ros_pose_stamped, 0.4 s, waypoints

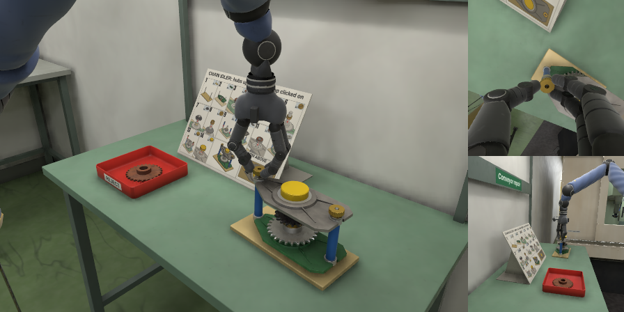R 298 -716 161, 0 0 -100, -25 -97 0, 18, tips 0 -21 176, 15 19 177, -15 19 177. Base. Camera -477 -731 562, 90 8 -44, 9 -100 0
pose: {position: {x: 0.2975, y: -0.7155, z: 0.1611}, orientation: {x: -0.992, y: 0.126, z: 0.002, w: 0.000}}
gripper: {position: 0.0179}
thumb: {thumb_x: 0.0000, thumb_y: -0.0214, thumb_z: 0.1759}
index: {index_x: 0.0152, index_y: 0.0192, index_z: 0.1773}
middle: {middle_x: -0.0152, middle_y: 0.0187, middle_z: 0.1771}
base: {forward: 0.0000, left: 0.0000, turn_left: 0.000}

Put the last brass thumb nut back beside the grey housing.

pose: {position: {x: 0.2973, y: -0.7163, z: 0.1638}, orientation: {x: -0.992, y: 0.128, z: 0.000, w: -0.001}}
gripper: {position: 0.0032}
thumb: {thumb_x: 0.0000, thumb_y: -0.0037, thumb_z: 0.1683}
index: {index_x: 0.0152, index_y: 0.0066, index_z: 0.1728}
middle: {middle_x: -0.0152, middle_y: 0.0065, middle_z: 0.1726}
base: {forward: 0.0000, left: -0.0001, turn_left: 0.000}
